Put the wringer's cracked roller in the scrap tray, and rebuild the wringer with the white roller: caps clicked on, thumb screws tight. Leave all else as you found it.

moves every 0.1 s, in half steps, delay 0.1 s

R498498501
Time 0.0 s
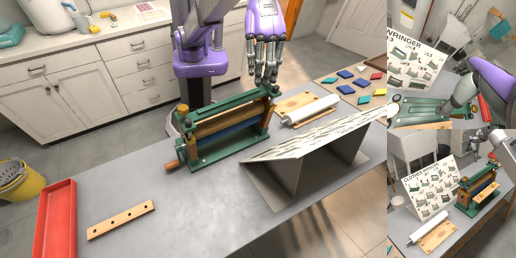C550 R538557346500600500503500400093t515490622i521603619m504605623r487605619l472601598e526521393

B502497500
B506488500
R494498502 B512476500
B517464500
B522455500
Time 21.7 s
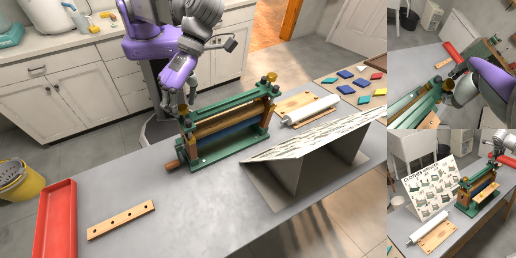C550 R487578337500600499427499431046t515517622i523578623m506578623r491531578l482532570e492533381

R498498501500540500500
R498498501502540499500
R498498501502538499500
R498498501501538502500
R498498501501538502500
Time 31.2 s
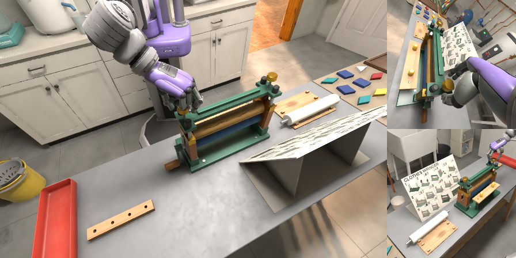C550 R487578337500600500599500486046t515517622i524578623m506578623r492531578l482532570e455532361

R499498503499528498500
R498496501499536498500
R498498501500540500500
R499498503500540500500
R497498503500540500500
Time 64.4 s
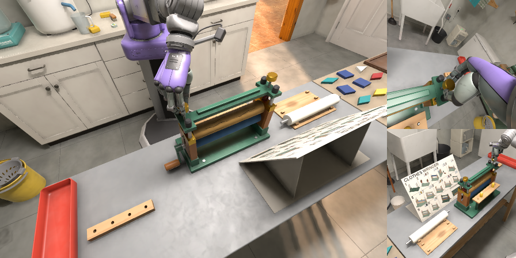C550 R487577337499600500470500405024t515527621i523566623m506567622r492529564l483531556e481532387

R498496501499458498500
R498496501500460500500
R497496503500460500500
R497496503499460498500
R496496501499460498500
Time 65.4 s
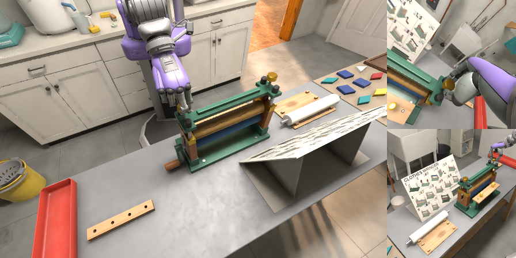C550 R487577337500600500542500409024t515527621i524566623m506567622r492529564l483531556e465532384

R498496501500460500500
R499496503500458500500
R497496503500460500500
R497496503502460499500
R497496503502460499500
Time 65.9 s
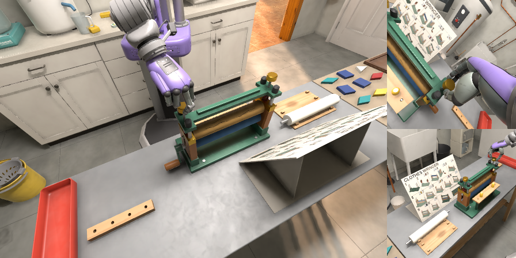C550 R487577337500600499571500430024t514527621i524566623m506567622r492529564l483531556e459532378

R496496501500458500500
R497494503500458500500
R497494503500460500500
R498496501502460499500
R498496501502464499500t503523492i498486497
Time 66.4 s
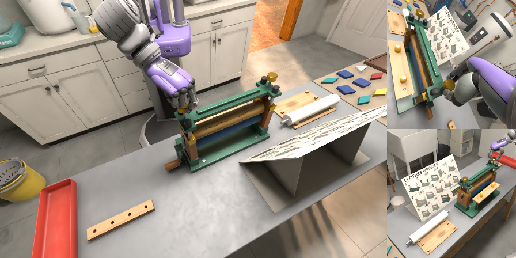C550 R487577337500600499593500463024t514527621i524566623m506567622r492529564l483531556e455531367

R498496501500470500500
R496496501500482500500
R496496501500492500500t502522492m499490497
Rt502520493i498487497m499491497
Rt502518494i498488497m500492497
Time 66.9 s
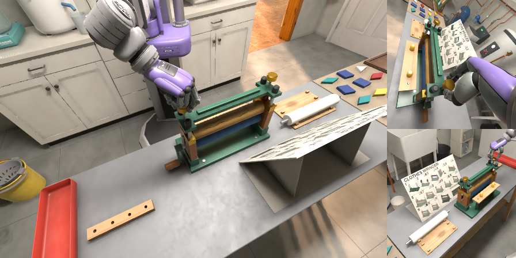C550 R487577337500600500598500481024t515527622i524566623m506567622r492529564l483531556e455531363

Rt501517494
Ri499489497
Rm500493497
R497494503t502520493i498487497m500491497
R497492503t502523491i498485496m499489495
R499490503t502526490i498484496m499488495
R499490503t502525490
hold
Ri497485496m500489496
Rt502524491i497486496m500490496
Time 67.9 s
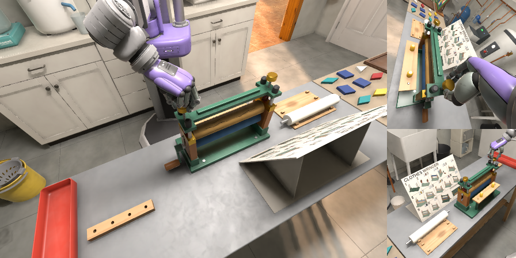C550 R487577337500600500598500481024t515527622i524566623m506566622r492529564l483531556e455531363

Rt502522491
Rt502517494i498490497m500493497
Rt501506498i500497499m500498499
Rt500499500i501500500m500501500r500500499
Ri500501500r500500499
Rr499500500
Rt500500499i500501500m500501500r499500500
Rt500498500i500503500m500503500r500500499
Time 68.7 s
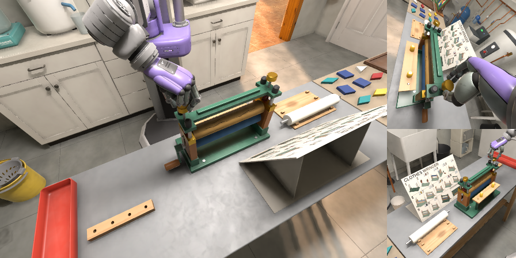C550 R487576337500600500598500481028t515525622i524568623m506568622r492529564l483531556e455530363

Rt500494500i500507500m500507500r500500503l500500504
Rt500492500i500509500m500509500r500501506l500500505
Rl500501509
Rt501497500m501503500l500500505
Ri499501500r499501503l500500506
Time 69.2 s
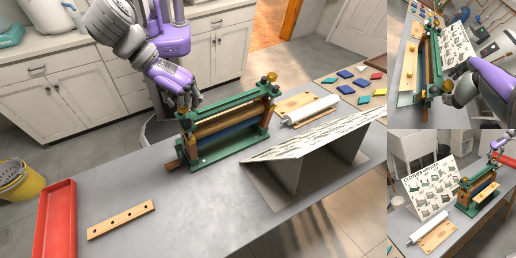C550 R487576337500600500598500481046t515517622i524578623m506578622r492530571l482531564e455530363

Rr499501503l500500505
Rr499501503
Rr500501503
Rr500501503l500501502
Rl500501502
Rr500500501
R496496501500508500500l501501501
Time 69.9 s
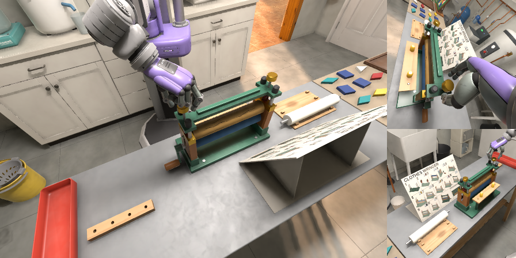C550 R487576337500600500598500481046t515517622i523578623m507578622r491532577l482532569e455530363

R496496501501518497500
R499498503499528498500
R498500501500536500500l500500501
R498500501500540500500
R498500501500540500500
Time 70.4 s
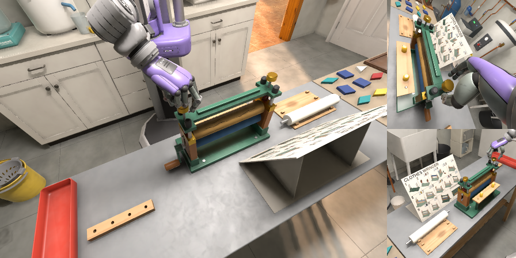C550 R487576337501600500593500464046t515516622i523578623m507578622r491532578l482532570e455531368

R499500503498540501500
R498498501498540501500
R496498501498542501500
R498498501500542500500
R499498503500540500500
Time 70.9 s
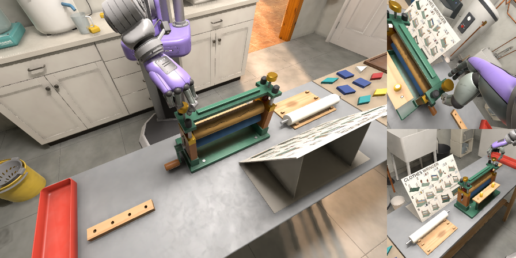C550 R487576337500600500571500430046t515516622i523578623m507578622r491532578l482532570e459531378

R499498503498540501500
R499498503498540501500
R498498501500540500500
R498498501500540500500
R498498501498542501500
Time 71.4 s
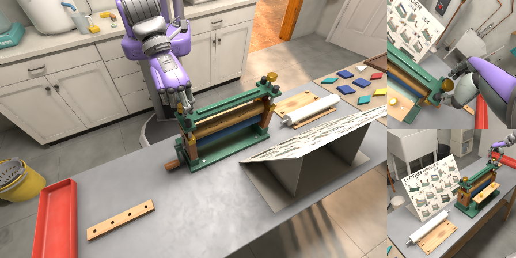C550 R487576337501600500542500409046t515516622i523578623m507578622r491532578l482532570e465531384

R499498503498542501500
R499500503500540500500
R501500502500540500500
R498500501500542500500
R498500501500540500500
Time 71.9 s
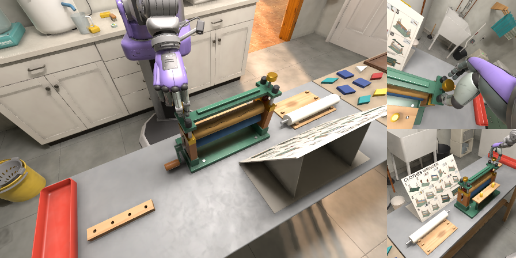C550 R487576337501600500510500400046t515516622i523578623m507578622r491532578l482532570e471532387

R498500501500540500500
R498498501501540502500
R498498501501540502500
R498498501500540500500
R496500501500540500500
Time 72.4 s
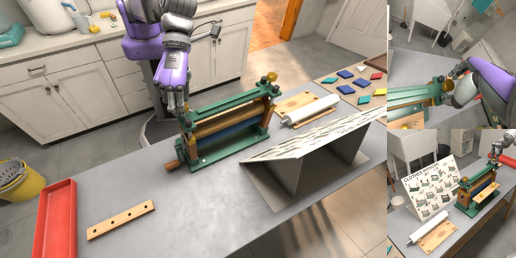C550 R488577337500600500470500405046t515516622i523578623m507578622r491532578l482532570e482531386

R498500501500540500500
R498500501501542502500
R498500501501542502500
R499498503500540500500
R498500501500540500500
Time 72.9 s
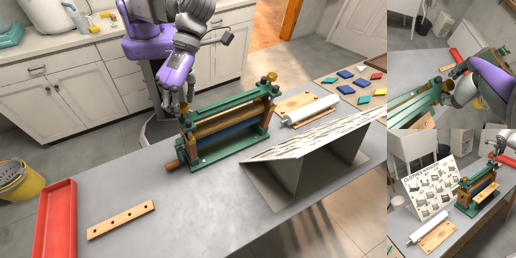C550 R487577337500600500440500420046t515516622i523578623m507578622r491532578l482532570e489531383

R498500501500540500500
R498500501501540502500
R498498501501540502500
R498498501500540500500
R498498501500540500500
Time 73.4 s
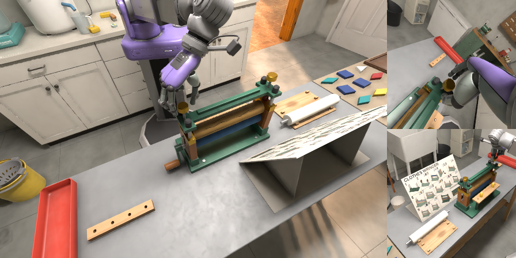C550 R487577337499600499416499446046t515516622i523578623m507578622r491532578l482532570e496532377

R499498503502540499500
R498498501502540499500
R498498501500542500500
R498500501500540500500
R498500501500532500500
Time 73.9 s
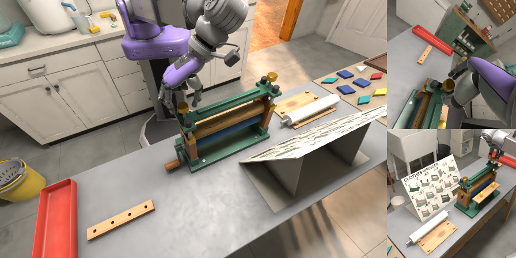C550 R488577337500600499402500480046t515516622i523578623m507578622r491532578l482532570e501531368

R496500501502524499500
hold
R496498501500504500500
hold
hold
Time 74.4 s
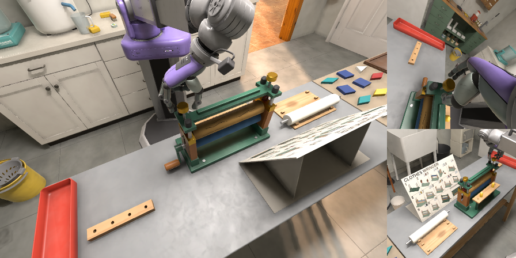C550 R487577337500600499400500498046t515516622i523578623m507578622r491532578l482532570e502531363

R499498503t500501500i500498500m500499500
Rt500505500i500495500m500496500
Rt500508500i500492500m500492500
R498498501t500510500i500490500m500490500
Rt500509500i500495500m500496500
Rt500502500i500495500m500496500
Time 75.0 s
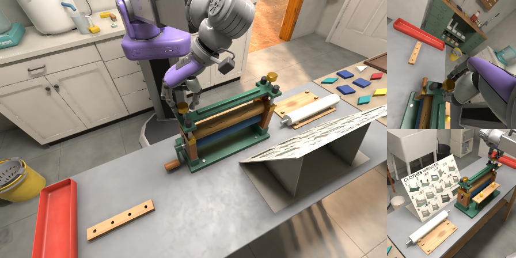C550 R487577337500600499400500498028t515525622i523569623m507569623r491532578l482532570e503531363

Rt500507498i500494499m500496499l501500500
Rt503526489i498484496m499486495r500499496l501500497
Rt505541478i497476492m499478490l502499496
Rr500499496l502499496
Rt505539479i496476492r500499496l502499496
Rt505536482i496479493m497480491r500499496l501499496
